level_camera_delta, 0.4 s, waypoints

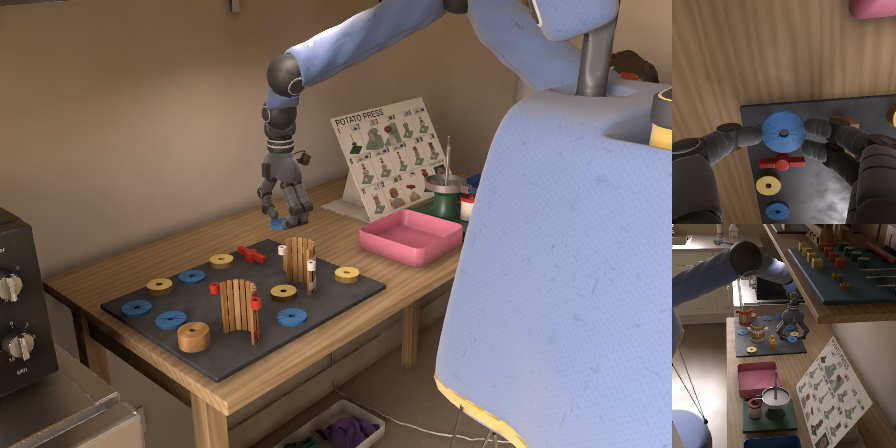R -127 562 1415, -1 100 0, 64 1 -77, 47, tips 0 -36 160, 15 32 161, -15 33 161. Base. Camera 645, 0 37 93, 100 0 0

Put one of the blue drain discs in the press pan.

R644452506499556499485t500506498i500496499m500495499 B500500500
